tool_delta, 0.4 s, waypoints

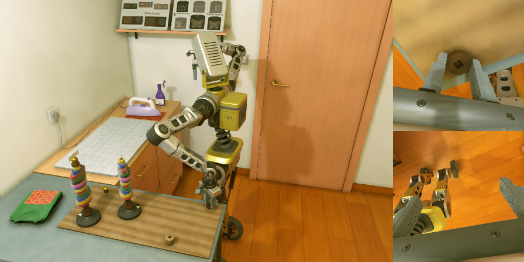R 6 638 1974, 0 100 0, 41 0 91, 110. L 47 1027 1157, 0 100 0, -60 0 80, 33. Base. Camera 1894, -1 47 88, 100 2 0

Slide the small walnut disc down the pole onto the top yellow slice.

R500500500 L540502422500500488467 B500500500
